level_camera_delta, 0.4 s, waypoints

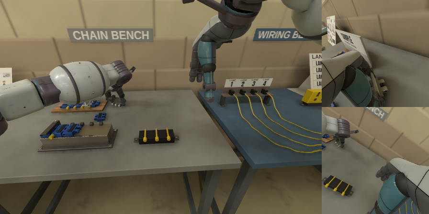R 112 137 372, 0 100 0, -3 0 100, 119, tips 21 -14 152, 30 130 154, 6 130 155. L -256 379 739, 10 96 26, 92 1 -39, 35, tips 21 -19 153, 22 -95 155, 9 -55 92. Base. Camera 1250, 0 49 87, 100 0 0

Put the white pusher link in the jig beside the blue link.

R500500500t500500500 L500475495500499500483t501487498i502514498m500500495 B499500500
